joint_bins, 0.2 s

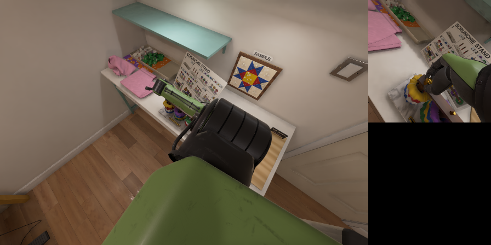R joints 10 35 88 -88 74, 473 -480 911, 2 2 -100, 23 -97 -1, 16, tips 15 29 124, 24 59 126, 6 60 125, -10 40 65. Torso joints 816. Base. Head -58 60. Camera 85 -57 1554, 26 -42 -87, -85 -53 0

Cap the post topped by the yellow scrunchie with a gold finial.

128 128 128 128 128 46 128 125 128 128 130 128 128 130 129 128 128 128 128 128 128 128 128 128
